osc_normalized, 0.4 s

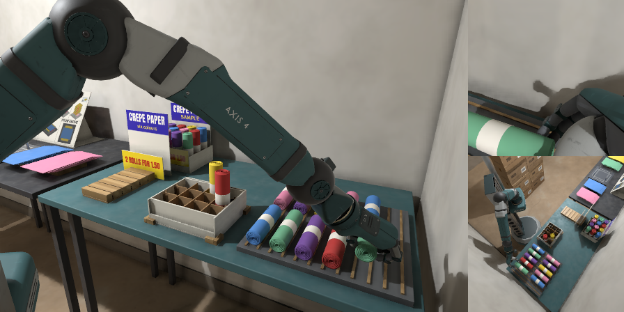R -68 -689 70, 40 -40 -83, -80 -60 -9, 33, tips 16 23 124, 21 71 125, 4 71 126. Base. Camera -407 -233 432, 85 -41 -32, -43 -90 0

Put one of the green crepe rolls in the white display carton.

[0.105, 0.077, 0.160, 0.008, 0.119, 0.136, 0.61, 0.000, 0.000, 0.000, 0.000, 0.000, 0.000, 0.000, 0.000, 0.000, 0.000, 0.000, 0.000]
